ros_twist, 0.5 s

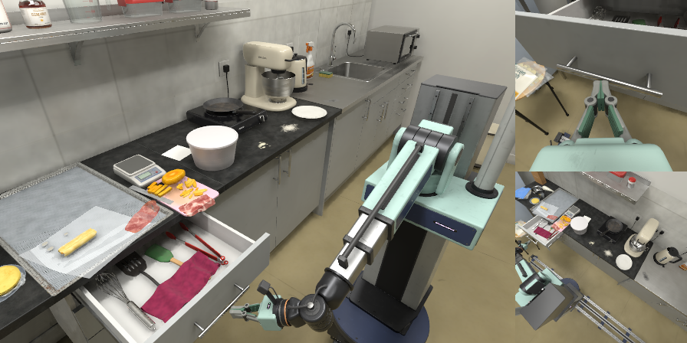R 696 -190 44, 42 -83 -37, -89 -46 0, 0. Base. Camera 1038 218 834, -61 -58 -53, -69 73 0

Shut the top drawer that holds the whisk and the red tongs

twist: {linear: {x: 0.007, y: -0.087, z: 0.000}, angular: {x: 0.00, y: 0.00, z: 0.00}}
gripper: {position: 0.000}
cmd_vel: {linear: {x: 0.000, y: 0.000}, angular: {z: 0.000}}
